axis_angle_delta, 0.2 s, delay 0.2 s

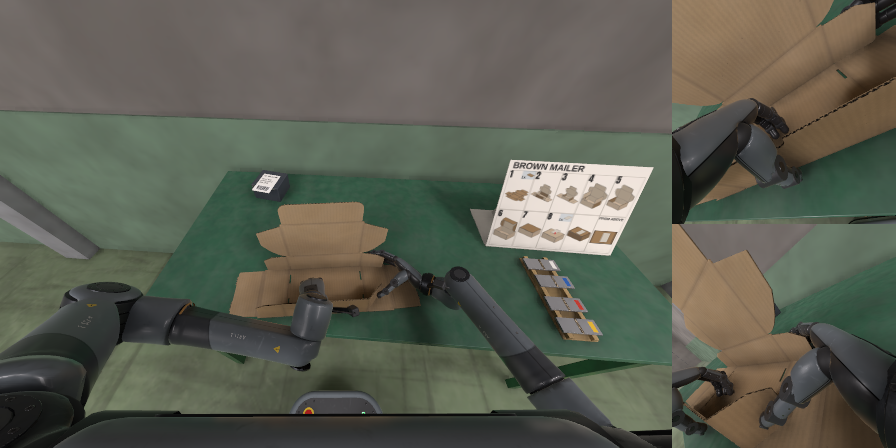R 463 -122 41, -12 93 -34, 99 15 4, 96, tips 16 -14 121, 30 117 115, 6 111 121, -19 114 116. L 386 50 19, -2 -1 -100, -98 -21 2, 58, tips 17 -8 123, 27 -82 124, 6 -84 124, -15 -78 121. Base. Head 0 49. Camera 125 1 667, 66 0 -75, 0 -100 0

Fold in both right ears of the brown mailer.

right position: 0.6 -0.1 0.1; rotation: 0.08 0.88 -0.47 0.1; thumb: 0.1 -0.6 -0.2; index: 0.0 0.2 0.1; middle: 0.0 -0.2 0.2; ring: 0.0 -0.1 0.1
left position: -0.1 -0.1 -1.0; rotation: -0.10 0.97 -0.20 1.9; thumb: 0.0 -0.1 0.0; index: 0.0 0.0 0.1; middle: 0.0 0.0 0.1; ring: 0.0 0.0 0.0
base: 0.0 0.0 0.0
head: -0.2 0.1
